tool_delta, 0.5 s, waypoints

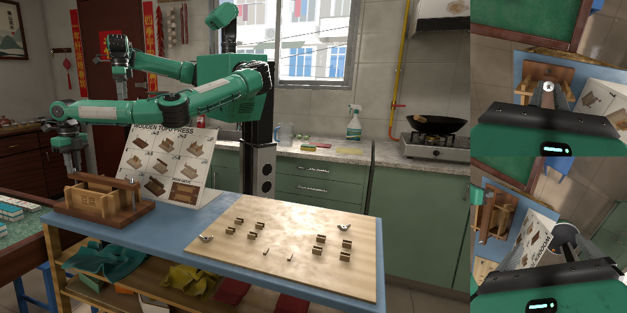R -467 105 1289, 0 100 0, -21 0 98, 110. L -571 336 1033, 0 100 0, 40 0 92, 21. Base. Camera 476, 0 27 96, 100 0 0

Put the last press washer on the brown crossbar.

R499500500500500500500 L500500502500500500515 B500500500
